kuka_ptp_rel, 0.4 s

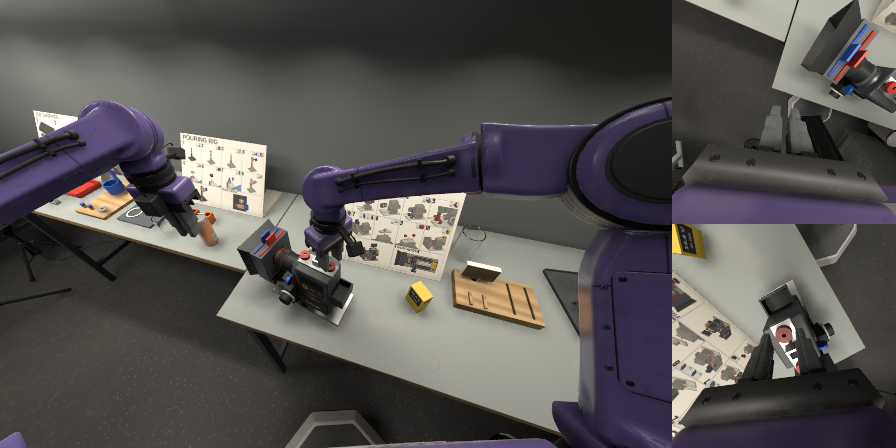R joints 138 7 50 98 -19 -74 38, 450 -3 1095, 0 0 -100, -67 74 0, 33. L joints 131 60 66 102 -27 -122 -110, 479 300 1185, 0 0 -100, -18 -98 0, 12. Torso joints 819. Base. Camera 131 -4 1537, 70 -3 -71, -4 -100 0

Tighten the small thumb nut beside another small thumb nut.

R: PTP_REL {A1 -9.73, A2 6.14, A3 10.35, A4 -0.09, A5 -9.34, A6 -9.35, A7 -39.42}
L: PTP_REL {A1 -0.08, A2 0.08, A3 0.00, A4 0.15, A5 -0.16, A6 0.13, A7 -0.01}
SET_torso({t1 1.0})
